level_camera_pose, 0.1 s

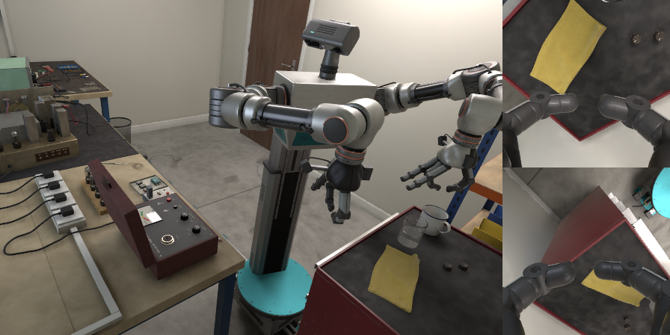R 238 439 608, 0 100 0, -4 0 100, 15, tips 0 -19 129, 23 99 132, 0 14 130, -23 102 130. L 586 439 767, 0 100 0, 100 0 -5, 16, tips 0 20 128, 23 -102 129, 0 -15 130, -23 -103 129. Base. Camera 1682, 6 48 87, 99 -11 0
R560610402500600500496500600015t500500500i500500500m500500500r500500500 L646610442500600500600500495016t500500500i500500500m500500500r500500500 B500500500

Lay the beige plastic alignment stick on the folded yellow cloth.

R559610402500600500496500600015t500501501i500504496m500501501r500501499 L646610442500600500600500495017t500499500i500499500m500498501 B478492462
